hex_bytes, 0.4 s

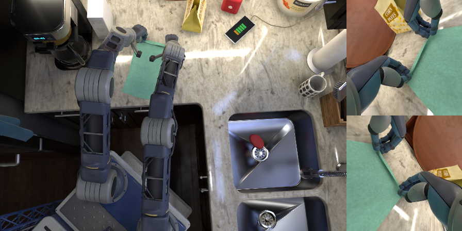R -18 1183 532, 0 100 2, -3 -2 100, 0, tips 13 39 102, 17 49 105, 3 47 104, -10 44 102. L -141 1183 569, 1 100 1, -56 2 -83, 0, tips 14 -37 102, 18 -48 105, 3 -46 104, -10 -44 102. Camera 2110, 0 98 19, 100 0 0

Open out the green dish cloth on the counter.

80081880A800800800FFF7EA75283C80686981D7FC83B8177F38488008077E9807800800800FFF7F08A884080679F81F7FF7C28108007BA800
